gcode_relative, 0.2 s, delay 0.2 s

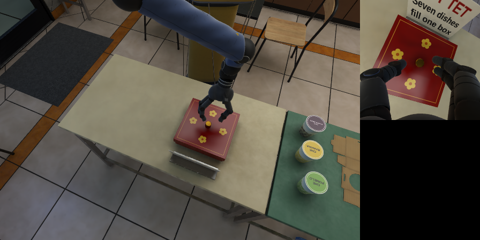R 731 -65 948, 39 -19 -90, -7 -98 18, 66, tips 0 -45 176, 15 39 178, -15 48 178. Base. Camera 1228 -214 1817, -48 -1 -88, -1 100 0

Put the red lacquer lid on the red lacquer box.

G91 G1 X-15.8 Y8.5 Z18.3 A0.0 B0.0 C0.0 S82.2
